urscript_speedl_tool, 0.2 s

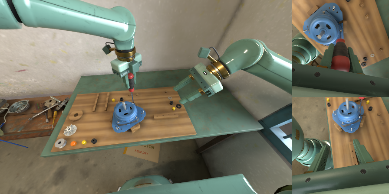R 131 277 255, -70 71 -9, -12 0 99, 58. L -69 288 333, 0 100 0, 65 0 76, 29. Base. Camera 524, 0 75 66, 100 0 0

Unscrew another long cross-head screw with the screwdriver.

speedl(in_tool([0.000, 0.000, 0.000, 0.00, 0.00, 0.00]), a=5) # right
rq_move(120) # right
speedl(in_tool([0.010, -0.004, -0.005, 0.00, 0.00, 2.21]), a=5) # left
rq_move(255) # left
set_base([0.000, 0.000, 0.00])
